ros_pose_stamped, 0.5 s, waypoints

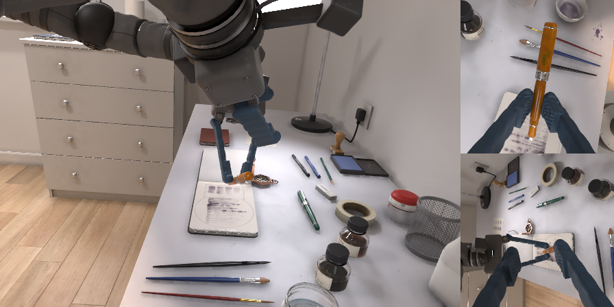R 702 -101 291, 38 68 -63, 11 -71 -70, 44. L 696 58 122, 0 -55 -84, -99 -10 7, 12. Camera 636 -484 400, 8 92 -39, 100 -5 8
right_pose: {position: {x: 0.7025, y: -0.1012, z: 0.2911}, orientation: {x: -0.902, y: 0.022, z: -0.203, w: 0.381}}
right_gripper: {position: 0.0439}
left_pose: {position: {x: 0.6956, y: 0.0575, z: 0.1217}, orientation: {x: 0.717, y: -0.636, z: 0.190, w: 0.215}}
left_gripper: {position: 0.0118}

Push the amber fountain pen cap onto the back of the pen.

right_pose: {position: {x: 0.7026, y: -0.1039, z: 0.2942}, orientation: {x: -0.900, y: 0.027, z: -0.205, w: 0.383}}
left_pose: {position: {x: 0.6877, y: 0.0980, z: 0.0817}, orientation: {x: 0.673, y: -0.734, z: 0.062, w: 0.070}}
left_gripper: {position: 0.0000}
